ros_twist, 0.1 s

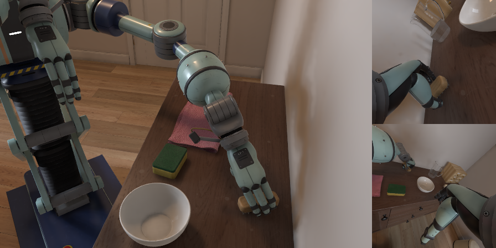R 451 46 1046, 0 0 -100, 100 0 0, 96, tips 15 -12 123, 21 106 124, 4 106 125, -13 107 122. L 816 324 831, 23 30 -93, -92 37 -11, 54, tips 15 -12 124, 21 -81 125, 4 -81 125, -12 -81 122. Camera 1125 -66 1418, -66 43 -61, 54 84 0

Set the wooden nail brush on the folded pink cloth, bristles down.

right_twist: {linear: {x: 0.000, y: 0.000, z: 0.000}, angular: {x: 0.00, y: 0.00, z: 0.00}}
right_gripper: {position: 0.096}
right_thumb: {thumb_x: 0.000, thumb_y: 0.000, thumb_z: 0.000}
right_index: {index_x: 0.000, index_y: 0.000, index_z: 0.000}
right_middle: {middle_x: 0.000, middle_y: 0.000, middle_z: 0.000}
right_ring: {ring_x: 0.000, ring_y: 0.000, ring_z: 0.000}
left_twist: {linear: {x: 0.000, y: 0.000, z: 0.000}, angular: {x: 0.00, y: 0.00, z: 0.00}}
left_gripper: {position: 0.050}
left_thumb: {thumb_x: 0.000, thumb_y: -0.023, thumb_z: 0.000}
left_index: {index_x: 0.001, index_y: 0.018, index_z: 0.000}
left_middle: {middle_x: 0.000, middle_y: 0.026, middle_z: 0.000}
left_ring: {ring_x: 0.000, ring_y: 0.022, ring_z: 0.000}
